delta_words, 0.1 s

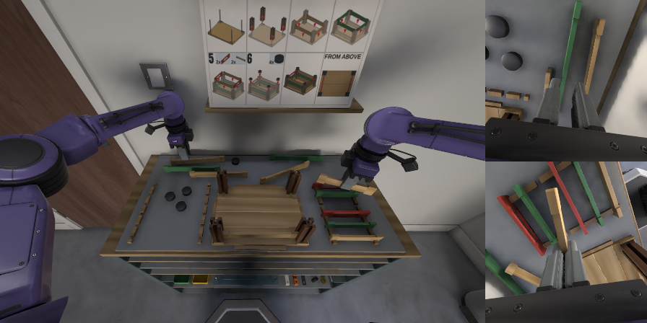R 314 432 318, 0 100 0, -32 0 -95, 7. L -223 480 495, 0 100 0, 1 0 100, 20. Base. Camera 592, 0 72 69, 100 0 0

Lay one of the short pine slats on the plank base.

R left 43 up 16 near 3 cw 11 close 6 L right 0 tipaway 0 B500500500
